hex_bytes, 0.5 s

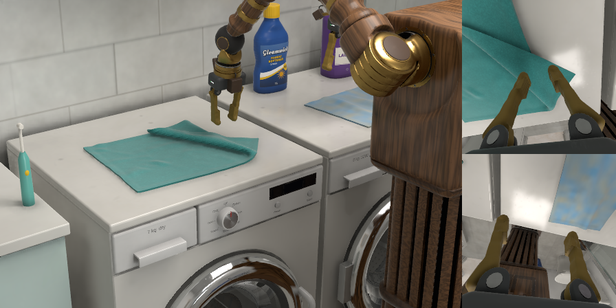R 294 591 1950, 0 100 0, 80 0 59, 100. L -18 704 1847, -7 99 10, 83 0 56, 34. Camera 1628, 0 40 92, 100 0 0

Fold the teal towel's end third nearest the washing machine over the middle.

800800800800800800000617A6D93A8027187EEA94
